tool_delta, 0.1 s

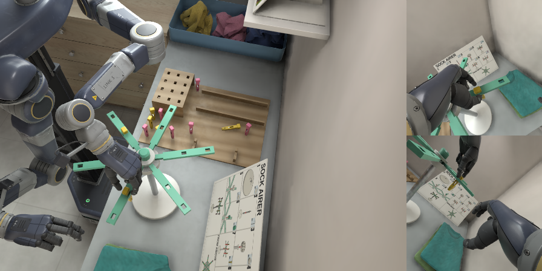R -331 844 187, 56 81 -17, 82 -57 0, 70, tips 15 4 125, 24 89 126, 6 89 125, -10 40 66, -21 39 60. L -181 781 298, -3 97 -26, -94 5 32, 14, tips 15 -27 124, 15 -68 126, 6 -44 74, -10 -40 66, -21 -39 60. Base. Camera 1893, 3 86 51, 100 -3 0

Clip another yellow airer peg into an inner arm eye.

R500500500500500500501t500500500i500500500m500500500r500500500l500500500 L497501480500500500501t500500500i500500500m499500499r500500500l500500500 B500500500
